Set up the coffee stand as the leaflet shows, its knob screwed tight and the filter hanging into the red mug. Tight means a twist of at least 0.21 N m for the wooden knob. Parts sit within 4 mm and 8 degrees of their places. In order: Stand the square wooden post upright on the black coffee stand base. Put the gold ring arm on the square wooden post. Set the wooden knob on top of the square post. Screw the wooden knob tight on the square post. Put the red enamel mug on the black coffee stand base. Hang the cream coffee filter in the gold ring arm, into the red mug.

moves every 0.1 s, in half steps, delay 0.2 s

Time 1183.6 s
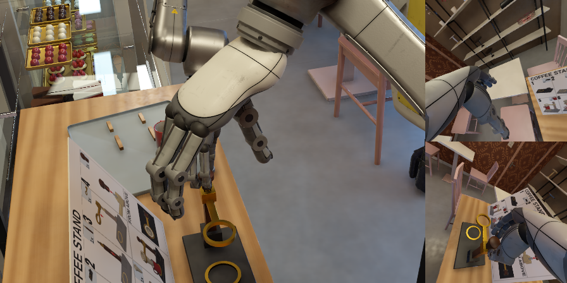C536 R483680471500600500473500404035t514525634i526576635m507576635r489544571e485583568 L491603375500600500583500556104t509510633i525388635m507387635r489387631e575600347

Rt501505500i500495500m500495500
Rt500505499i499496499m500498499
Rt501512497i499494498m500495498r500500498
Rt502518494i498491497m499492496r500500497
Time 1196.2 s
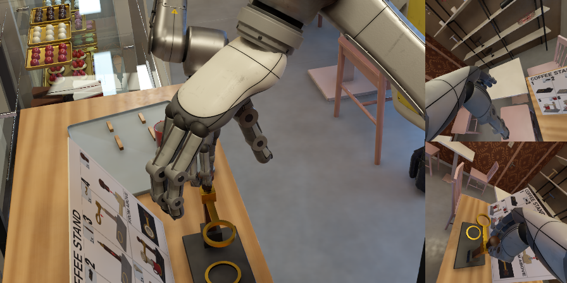C536 R483680471500600500473500404023t515531634i526570635m506570635r489544563e485583568 L491603375500600500583500556104t509510633i525388635m507387635r489387631e575600347

Rt500500499i500501500m500501500
Rt500500499i500502500m500501500
Rt499496500i500504500m500505500
Rt499496500m500504500
hold
Ri500502500r500500503
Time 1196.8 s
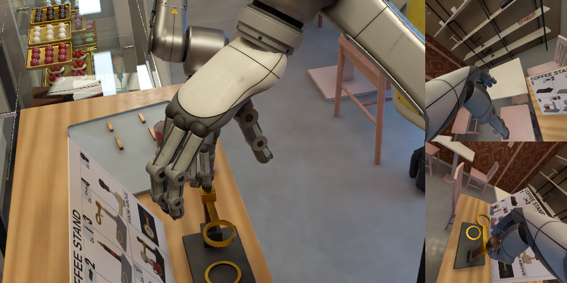C536 R483680471500600500473500404032t515526634i526574635m506575635r489543565e485583568 L491603374500600500583500556104t509510633i525388635m507387635r489387631e575600347

Rm500501500r500500504
Rr500500505
Ri500501500m501501500
Rr500500502
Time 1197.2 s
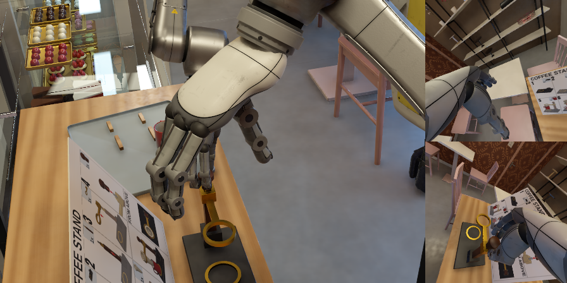C536 R483680471500600500473500404035t514525634i526576635m506576635r489543569e485583568 L491603374500600500583500556104t509510633i525388635m507387635r489387631e575600347

Rt500503500i500497500m500497500r500500501
Rt501504500i500495500m500495500
hold
Rt500503500i500495500m500495500
Rt500503500
